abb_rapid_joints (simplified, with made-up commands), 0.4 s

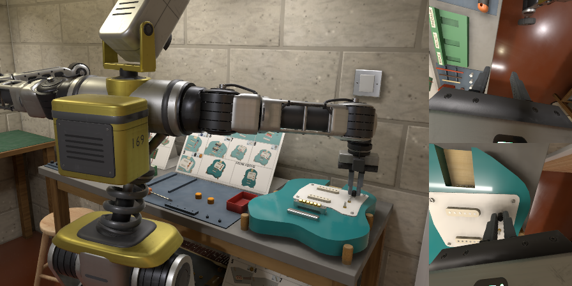R joints 80 69 -92 67 -89 78 -4, 456 -520 74, 0 0 -100, 5 -100 0, 13. L joints 112 92 -101 126 -84 99 110, 306 373 202, 0 0 -100, -97 26 0, 44. Torso joints 465. Base. Camera -687 -487 503, 90 34 -26, 36 -93 1
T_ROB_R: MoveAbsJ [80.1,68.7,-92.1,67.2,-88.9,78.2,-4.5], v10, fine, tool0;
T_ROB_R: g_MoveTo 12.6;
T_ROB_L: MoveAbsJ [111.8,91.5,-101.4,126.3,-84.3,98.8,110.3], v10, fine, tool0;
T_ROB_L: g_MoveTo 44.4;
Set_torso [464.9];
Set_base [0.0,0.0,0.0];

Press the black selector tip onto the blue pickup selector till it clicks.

T_ROB_R: MoveAbsJ [79.8,68.6,-92.1,67.1,-88.9,77.9,-4.5], v10, fine, tool0;
T_ROB_R: g_MoveTo 27.0;
